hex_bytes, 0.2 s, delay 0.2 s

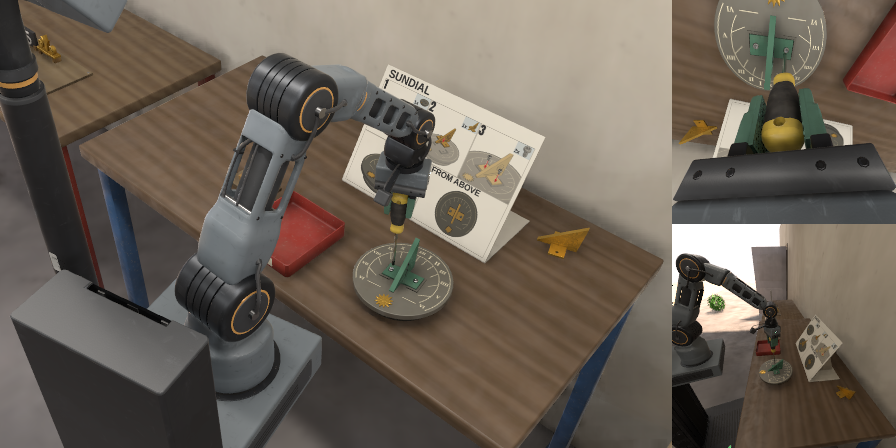R 150 915 1064, 0 100 0, -97 1 25, 31. Base. Camera 1982, 2 67 74, 100 -3 0

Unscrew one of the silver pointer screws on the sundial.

8008068047FE803810FE2800800800
